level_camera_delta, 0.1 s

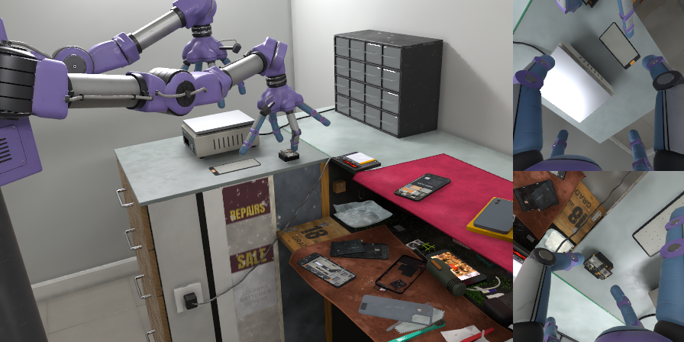R 53 505 1419, 10 99 4, -39 0 92, 77, tips 0 -49 179, 143 0 160, 0 48 178, -145 0 158. L -175 362 1493, 0 100 0, 40 0 -92, 195, tips 0 110 179, 110 0 179, 0 -110 179, -110 0 179. Camera 763, -3 39 92, 100 8 0

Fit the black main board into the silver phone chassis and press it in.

R501511501500500500503t500499500i503500497m500502500r499500499 L500500500
